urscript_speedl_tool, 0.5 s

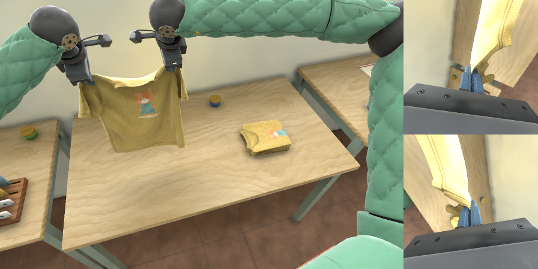R -100 424 632, -12 90 41, -25 -43 87, 3. L -327 421 563, -12 91 41, 25 42 -87, 3. Base. Camera 1725, 0 77 64, 100 0 0

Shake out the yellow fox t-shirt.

speedl(in_tool([-0.001, -0.001, 0.001, 0.00, 0.00, 0.00]), a=5) # right
rq_move(255) # right
speedl(in_tool([0.000, 0.002, 0.001, 0.00, 0.00, 0.00]), a=5) # left
rq_move(242) # left
set_base([0.000, 0.000, 0.000])
